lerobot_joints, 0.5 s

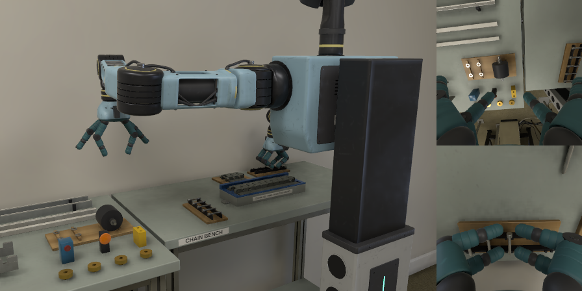R joints 65 39 -81 76 71 -76 -50, 550 -225 23, 7 0 -100, 4 100 0, 14, tips 19 -15 109, 19 15 109, -19 15 109, -19 -15 109. L joints 89 96 -82 109 -88 97 -83, 372 474 221, 0 0 -100, -11 -99 0, 112, tips 19 92 115, 19 -91 115, -19 -32 131, -19 31 132. Torso joints 764. Base. Camera -739 828 483, 83 -51 -22, -52 -85 1
{"right_j1.pos": 65.4, "right_j2.pos": 38.8, "right_j3.pos": -81.1, "right_j4.pos": 76.4, "right_j5.pos": 70.5, "right_j6.pos": -75.9, "right_j7.pos": -49.8, "right_grip.pos": 12, "right_thumb_x.pos": 18.6, "right_thumb_y.pos": -14.9, "right_thumb_z.pos": 109.3, "right_index_x.pos": 18.6, "right_index_y.pos": 15.1, "right_index_z.pos": 109.1, "right_middle_x.pos": -18.6, "right_middle_y.pos": 14.7, "right_middle_z.pos": 109.1, "right_ring_x.pos": -18.6, "right_ring_y.pos": -14.9, "right_ring_z.pos": 109.2, "left_j1.pos": 89.0, "left_j2.pos": 96.2, "left_j3.pos": -82.0, "left_j4.pos": 108.7, "left_j5.pos": -87.7, "left_j6.pos": 96.7, "left_j7.pos": -83.3, "left_grip.pos": 100, "left_thumb_x.pos": 18.6, "left_thumb_y.pos": 92.3, "left_thumb_z.pos": 114.7, "left_index_x.pos": 18.6, "left_index_y.pos": -91.4, "left_index_z.pos": 115.2, "left_middle_x.pos": -18.6, "left_middle_y.pos": -32.3, "left_middle_z.pos": 131.2, "left_ring_x.pos": -18.6, "left_ring_y.pos": 31.2, "left_ring_z.pos": 131.5, "t1.pos": 764.3, "forward.pos": 0.0, "left.pos": 0.0, "turn_left.pos": 0.0}

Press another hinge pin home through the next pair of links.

{"right_j1.pos": 64.4, "right_j2.pos": 38.3, "right_j3.pos": -81.5, "right_j4.pos": 75.4, "right_j5.pos": 69.6, "right_j6.pos": -74.4, "right_j7.pos": -49.8, "right_grip.pos": 12, "right_thumb_x.pos": 18.6, "right_thumb_y.pos": -15.1, "right_thumb_z.pos": 109.4, "right_index_x.pos": 18.6, "right_index_y.pos": 15.2, "right_index_z.pos": 109.0, "right_middle_x.pos": -18.6, "right_middle_y.pos": 14.9, "right_middle_z.pos": 109.1, "right_ring_x.pos": -18.6, "right_ring_y.pos": -15.3, "right_ring_z.pos": 109.6, "left_j1.pos": 89.0, "left_j2.pos": 96.1, "left_j3.pos": -82.0, "left_j4.pos": 108.7, "left_j5.pos": -87.7, "left_j6.pos": 96.7, "left_j7.pos": -83.3, "left_grip.pos": 100, "left_thumb_x.pos": 18.6, "left_thumb_y.pos": 92.0, "left_thumb_z.pos": 114.7, "left_index_x.pos": 18.6, "left_index_y.pos": -91.4, "left_index_z.pos": 114.9, "left_middle_x.pos": -18.6, "left_middle_y.pos": -32.4, "left_middle_z.pos": 131.1, "left_ring_x.pos": -18.6, "left_ring_y.pos": 31.3, "left_ring_z.pos": 131.5, "t1.pos": 764.3, "forward.pos": 0.0, "left.pos": 0.0, "turn_left.pos": 0.0}
